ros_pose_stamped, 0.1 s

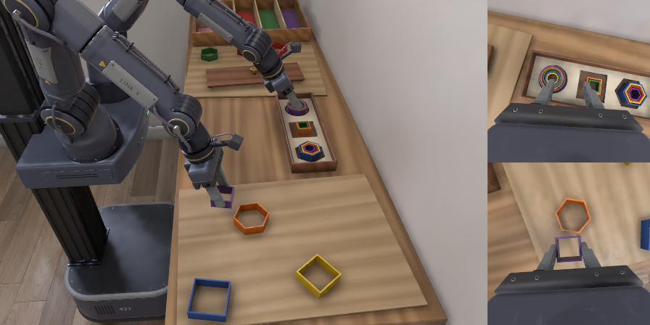R 414 -388 83, 29 -6 -95, -18 -98 0, 47. L 644 -10 82, 54 6 -84, 12 -99 0, 56. Base. Camera 435 -1019 750, 4 74 -67, 100 -6 -1
right_pose: {position: {x: 0.4136, y: -0.3876, z: 0.0832}, orientation: {x: 0.984, y: -0.089, z: 0.151, w: 0.014}}
right_gripper: {position: 0.0472}
left_pose: {position: {x: 0.6438, y: -0.0099, z: 0.0821}, orientation: {x: -0.957, y: -0.055, z: -0.285, w: 0.017}}
left_gripper: {position: 0.0556}
base: {forward: 0.0000, left: 0.0000, turn_left: 0.000}

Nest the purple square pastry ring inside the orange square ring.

right_pose: {position: {x: 0.4440, y: -0.3513, z: 0.0841}, orientation: {x: 0.985, y: -0.082, z: 0.152, w: 0.013}}
right_gripper: {position: 0.0417}
left_pose: {position: {x: 0.6327, y: 0.0435, z: 0.0834}, orientation: {x: -0.959, y: -0.098, z: -0.266, w: 0.027}}
left_gripper: {position: 0.0713}
base: {forward: 0.0001, left: 0.0000, turn_left: 0.000}
